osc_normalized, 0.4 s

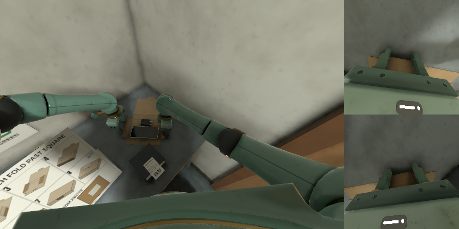R 466 -13 824, 0 -1 -100, -99 13 0, 56. L 501 239 826, 0 0 -100, 99 -13 0, 56. Base. Head -5 54. Camera 117 -7 1432, 59 -5 -81, -9 -100 0

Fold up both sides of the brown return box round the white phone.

[0.019, 0.175, 0.057, 0.000, 0.000, 0.000, -0.02, -0.023, -0.178, 0.047, 0.000, 0.000, 0.000, -0.02, 0.000, 0.000, 0.000, 0.000, 0.000]
